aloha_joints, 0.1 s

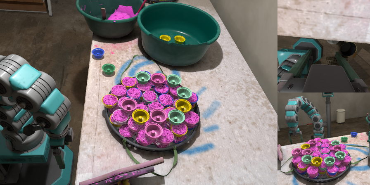R joints 23 -3 16 23 -31 32 -22, 297 -243 719, 0 0 -100, 0 -100 0, 80. Torso joints 180. Camera 454 -665 1475, 12 68 -72, 99 -7 10
[0.403, -0.052, 0.275, 0.401, -0.547, 0.565, -0.387, 1.00, 0.180]

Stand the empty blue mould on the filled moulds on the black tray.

[0.319, -0.061, 0.321, 0.391, -0.643, 0.586, -0.324, 1.00, 0.179]
